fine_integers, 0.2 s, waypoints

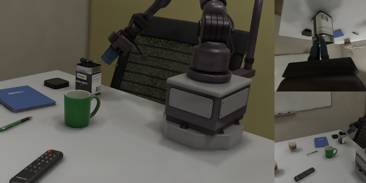R 439 -46 135, 42 47 -78, -79 61 -5, 7. Camera -518 1010 479, 58 -76 -31, -78 -62 7
43872,-4628,13491,-11121,22285,3328,691

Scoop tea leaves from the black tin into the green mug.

43708,-4799,13770,-11016,22065,3414,17
